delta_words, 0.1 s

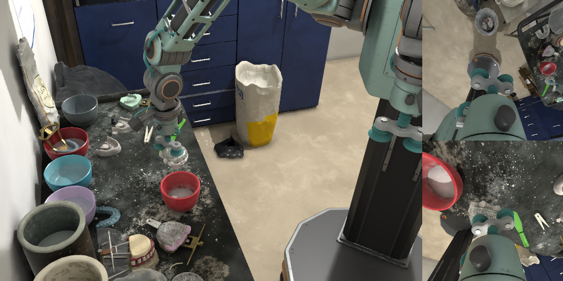R -108 691 826, -1 100 0, -87 0 49, 0. L 257 389 481, 0 100 0, -87 0 49, 40. Camera 761, 0 63 78, 100 1 0

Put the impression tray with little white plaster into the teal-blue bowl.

R left 30 up 36 near 5 tipaway 2 tipleft 2 L right 1 tipaway 0
